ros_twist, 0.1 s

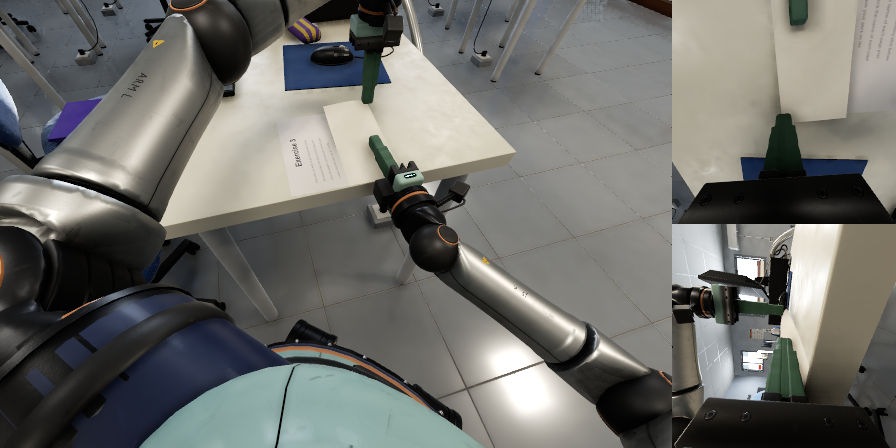R 485 168 755, 70 71 -1, -1 0 -100, 0. L 594 238 769, 0 2 -100, -70 71 1, 0. Camera 100 34 1083, 49 27 -83, 49 -87 0

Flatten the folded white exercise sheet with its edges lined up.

right_twist: {linear: {x: 0.000, y: 0.000, z: 0.000}, angular: {x: 0.00, y: 0.00, z: 0.00}}
right_gripper: {position: 0.000}
left_twist: {linear: {x: -0.002, y: -0.006, z: 0.080}, angular: {x: 0.00, y: 0.00, z: 0.00}}
left_gripper: {position: 0.000}
